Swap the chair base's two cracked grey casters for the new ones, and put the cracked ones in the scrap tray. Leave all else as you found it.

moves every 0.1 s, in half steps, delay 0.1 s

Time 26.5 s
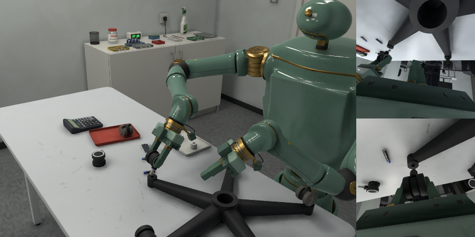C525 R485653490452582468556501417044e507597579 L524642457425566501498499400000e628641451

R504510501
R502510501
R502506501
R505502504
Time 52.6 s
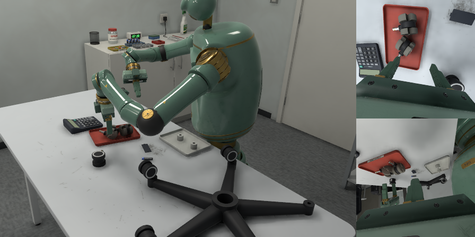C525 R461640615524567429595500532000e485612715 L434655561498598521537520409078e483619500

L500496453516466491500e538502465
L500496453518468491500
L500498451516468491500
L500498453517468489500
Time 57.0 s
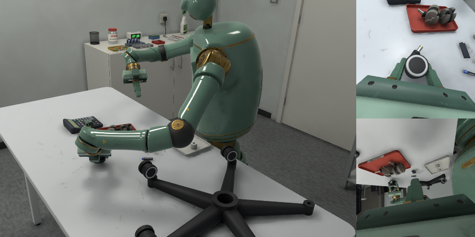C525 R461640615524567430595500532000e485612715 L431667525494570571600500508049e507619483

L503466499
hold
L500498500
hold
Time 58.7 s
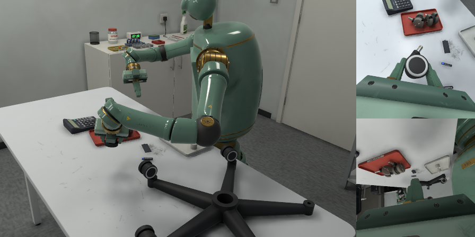C525 R461640615524567429595501532000e485612715 L447647519484577561599515508049e528611473

L586494473485504514500
L597498464482502515500
L601500461479500516500e617554548
L603500460478502515500e611546558
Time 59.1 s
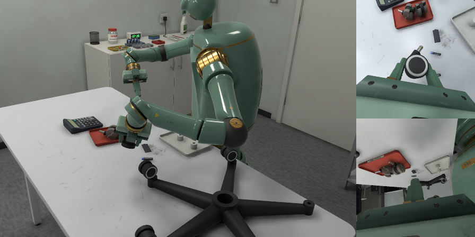C525 R461640615524567429595500532000e485612715 L465646513475581553596527504049e549615475

L601500461478502514500e609532564
L601500461479502512500e604526573
L603502462479502512500
L603504462478502514500
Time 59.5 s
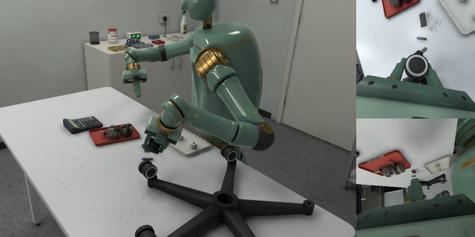C525 R461640615524567429595500532000e485612715 L487645504465585539592539498049e574624490

L603502462478502514500e582516605
L601500461479502512500e566516606
L601500461479504512500e552514605
L603500460477504511500e538512603
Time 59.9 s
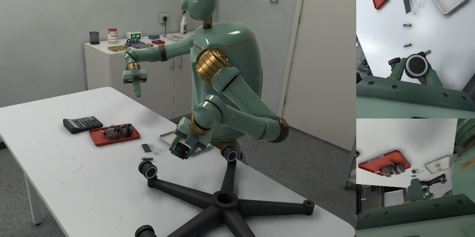C525 R461640615524567430595500532000e485612715 L509646496456586525588547490049e592627512

L605500461477502511500e525512598
L605500461477502511500e515512588
L603498462477502511500e506512574
L603498462476502508500e498516561
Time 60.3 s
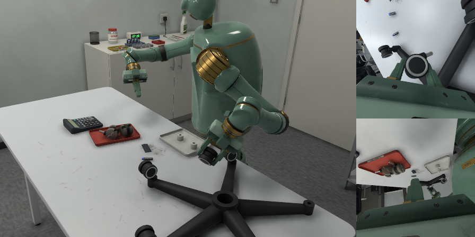C525 R461640615524567430595501532000e485612715 L531645487449585511583552479049e598630534

L603500462476500508500e492514546
L603502462476500508500e491514533
L603500462476502508500e491512518
L601498461476502508500e497504509
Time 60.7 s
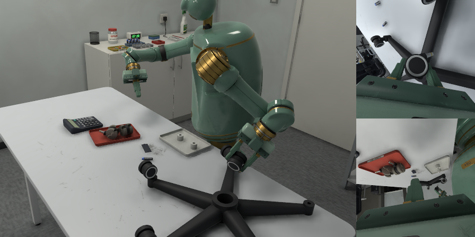C525 R461640615524567430595501532000e485612715 L554645478443582495579553469049e597633544

L599498461476500508500e503496503
L601500461474500508500e503496497
L603500462475500506500e508490490
L603498462475498506500e510486482
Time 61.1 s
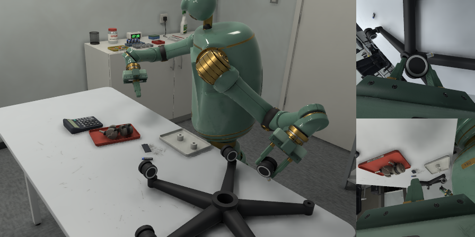C525 R461640615524567430595501532000e485612715 L576644470438576481575551458049e597633544

L601496461473498505500e513482481
L594498463475498504500
L582502467480498503500e513478471
L559514476485498501500e507486481
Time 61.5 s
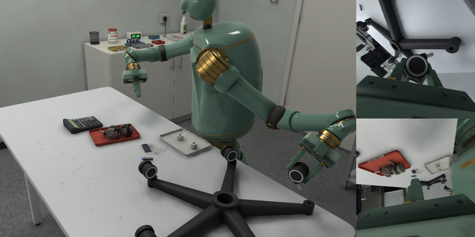C525 R461640615524567429595501532000e485612715 L597643462435568467573545449049e600628539

L534532489492498499500
L514534496
L503520499
hold
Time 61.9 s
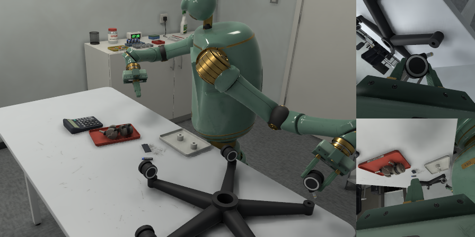C525 R461640615524567430595500532000e485612715 L606648459435565462573542447049e600627536

hold
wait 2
L502500501
hold
L500500500
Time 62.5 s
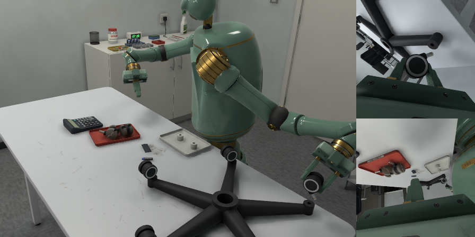C525 R461640615524567430595501532000e485612715 L606649459435566462574542447049e600628536

L500500500
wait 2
L499500502497500501500
L497504503
L496508505
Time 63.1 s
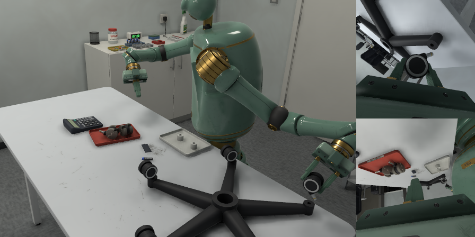C525 R461640615524567430595501532000e485612715 L606649459435565461573542447049e600628536

L496508505
L496508505
L496508505
L496508505
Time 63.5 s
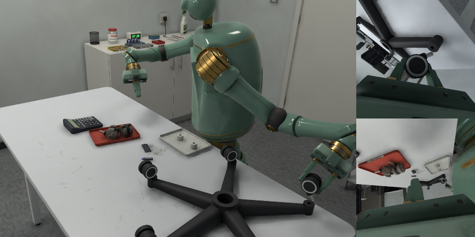C525 R461640615524567430595501532000e485612715 L605651460435565461573542446049e599630537

L496508505
L496508505
L497510503
L500510500
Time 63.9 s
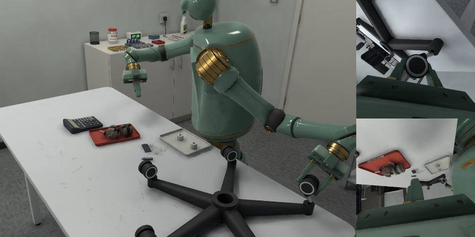C525 R461640615524567430595501532000e485612715 L604653461435565461573542446049e598631539

L500506500
L497502501
L496502505
L496502505
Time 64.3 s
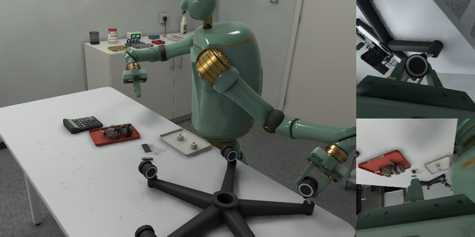C525 R461640615524567430595501532000e485612715 L604655461435565461573542446049e597632539

L495500502
L495500502
L499502502
L504502499
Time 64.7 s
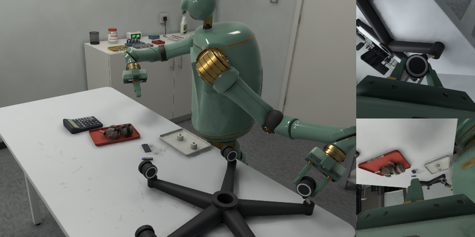C525 R461640615524567430595501532000e485612715 L603655462435565461573542446049e597633540

L506500496
L508498494
L508496494
L508498494
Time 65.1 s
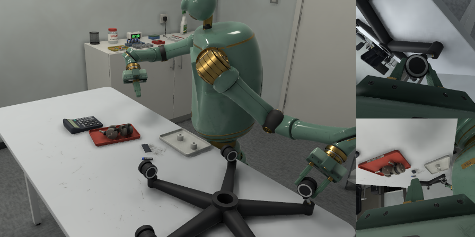C525 R461640615524567430595501532000e485612715 L604655461434565461573542446049e597632539

L511498493
L511498493
L508500494
L508500494e498500487
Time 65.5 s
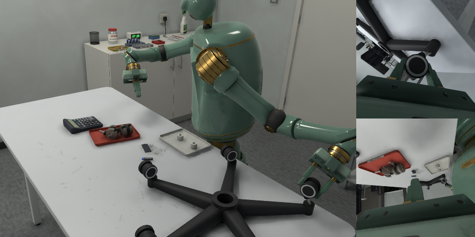C525 R461640615524567430595501532000e485612715 L606655460434565461573542446049e598631537

L510500495
L508502494
L508502494
L509502493
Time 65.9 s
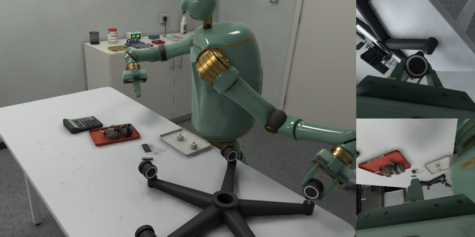C525 R461640615524567430595501532000e485612715 L607655458434565461573542446049e598630534

L511502493e508488494
L508504494e509488499
L508504496e504492499
L508506496e501496496
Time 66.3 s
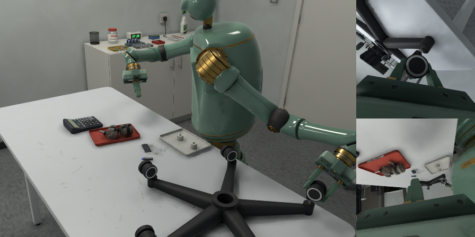C525 R461640615524567430595500532000e485612715 L609656457434565461573542446049e599628533

L505508498
L503508499
L500510500
L500510500
